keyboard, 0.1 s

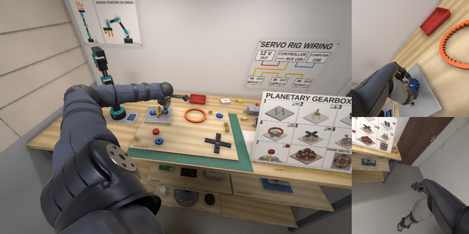R 534 277 -218, 0 100 0, 79 0 62, 96, tips 15 -12 123, 21 106 124, 4 106 125, -13 107 122, -28 104 102. L -65 500 657, -21 98 2, -7 1 -100, 18, tips 16 -23 124, 16 -68 125, 7 -45 63, -10 -42 56, -22 -42 51. Base. Head 52 40. Camera 545, 0 64 77, 100 0 0

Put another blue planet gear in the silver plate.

L> f1 s1 q1 x15
